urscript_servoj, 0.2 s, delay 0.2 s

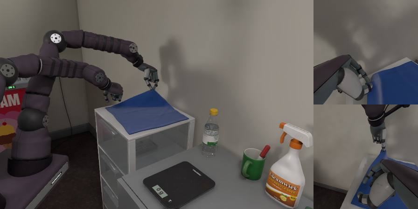R joints -90 63 -25 66 27 26 29, 276 542 56, -29 41 -86, 77 64 4, 13, tips 15 21 139, 15 63 140, 7 35 79, -9 32 70, -22 32 63. L joints 96 10 62 87 -11 37 9, 480 652 105, 24 -25 -94, -73 -69 0, 0, tips 16 -34 139, 16 -49 139, 7 -37 66, -9 -36 57, -23 -35 52. Torso joints 383. Camera 705 -570 509, -15 91 -38, 99 17 2
servoj([-1.5697, 1.1063, -0.4386, 1.1496, 0.4768, 0.4588, 0.5143]) # right
rq_move(225) # right
set_thumb([0.015, 0.021, 0.139]) # right
set_index([0.015, 0.063, 0.140]) # right
set_middle([0.007, 0.035, 0.079]) # right
set_ring([-0.009, 0.032, 0.070]) # right
set_little([-0.022, 0.032, 0.063]) # right
servoj([1.6791, 0.1677, 1.0783, 1.5227, -0.1836, 0.6500, 0.1614]) # left
rq_move(255) # left
set_thumb([0.016, -0.034, 0.139]) # left
set_index([0.016, -0.049, 0.139]) # left
set_middle([0.007, -0.037, 0.066]) # left
set_ring([-0.009, -0.036, 0.057]) # left
set_little([-0.023, -0.035, 0.052]) # left
set_torso([0.383])

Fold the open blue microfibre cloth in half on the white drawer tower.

servoj([-1.5772, 1.1194, -0.4367, 1.1571, 0.4813, 0.4376, 0.5178]) # right
rq_move(220) # right
set_thumb([0.015, 0.019, 0.139]) # right
set_index([0.016, 0.064, 0.141]) # right
set_middle([0.007, 0.035, 0.080]) # right
servoj([1.8178, 0.2021, 1.2530, 1.5449, -0.2786, 0.6462, 0.2268]) # left
set_thumb([0.019, -0.069, 0.123]) # left
set_index([0.021, -0.017, 0.120]) # left
